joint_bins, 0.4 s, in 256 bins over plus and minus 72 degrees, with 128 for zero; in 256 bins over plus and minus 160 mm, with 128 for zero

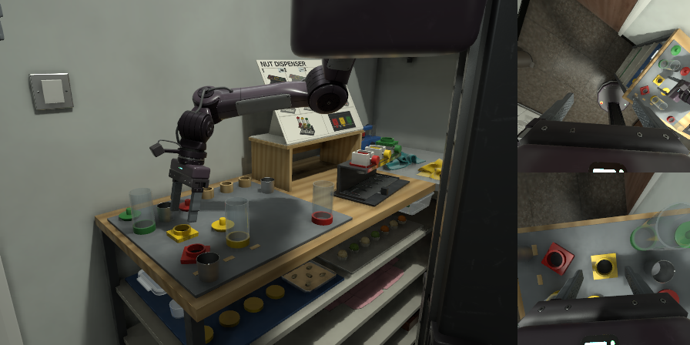R joints 17 30 -26 82 -70 -44 32, 471 -185 72, 12 21 -97, 87 -49 0, 77. L joints 128 34 -119 91 -84 30 141, 520 204 457, 0 0 -100, 0 -100 0, 110. Torso joints 939. Base. Camera 27 487 411, 33 -90 -30, -94 -34 -1

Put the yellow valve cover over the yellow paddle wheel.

130 127 127 125 128 128 126 179 128 128 128 128 128 128 128 255 128 128 128 128
